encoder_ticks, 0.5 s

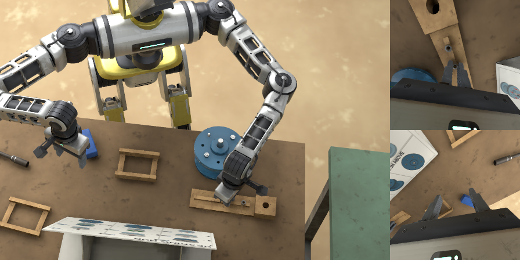R joints 87 68 -65 118 -80 111 -83, 362 -294 962, 0 0 -100, -72 -70 0, 65. L joints 84 23 -85 70 84 -91 83, 540 120 832, 0 0 -100, 58 -81 0, 12. Torso joints 311. Base. Camera 1249 -288 2466, -50 20 -84, 28 96 6
3037,2819,1313,3386,1137,3307,1104,65,3009,2307,1078,2850,3007,1013,2995,12,311,0,0,2048

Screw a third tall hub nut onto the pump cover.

3037,2819,1313,3386,1137,3307,1104,65,3034,2311,1095,2858,3021,981,2998,0,311,0,0,2048
